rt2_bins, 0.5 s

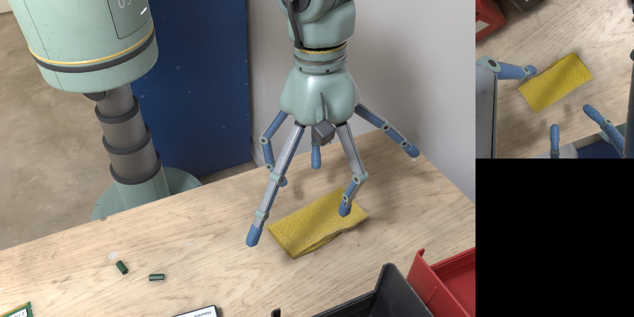R 636 -288 960, 10 -7 -99, -80 58 -13, 94, tips 0 -54 191, 138 -45 166, 31 43 191, -31 43 191, -138 -45 165. Camera 703 -677 1410, -31 63 -71, 92 40 -5

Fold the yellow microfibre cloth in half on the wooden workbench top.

0 124 132 180 128 128 128 101 128 126 128 128 128 128 129 130 128 127 129 128 128 128 128
